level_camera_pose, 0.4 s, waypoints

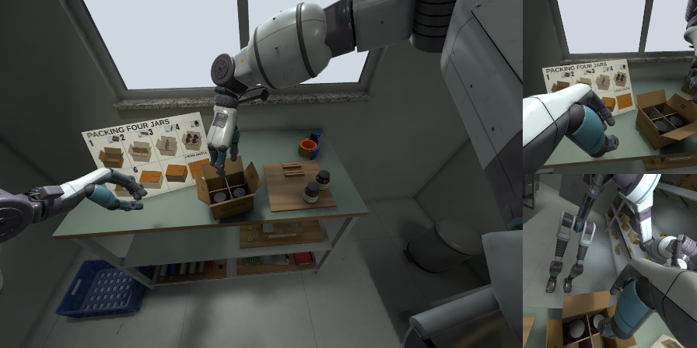R -104 401 432, -1 100 0, -34 0 -94, 36, tips 21 19 153, 21 97 154, 9 54 92. L -352 433 322, 48 86 19, 27 6 -96, 21, tips 22 -37 153, 29 -79 155, 6 -78 154. Base. Head -14 46. Camera 1497, 0 72 70, 100 0 0
R474600358499600500466500406036t500500500i500500500m500500500 L412608330548586519527506404021t500500500i500500500m500500500 B500500500 E500500

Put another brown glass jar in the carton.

R499591362500600500510500401039t500498500i500501500m500500501 L412608331548586519527506404020 E500499
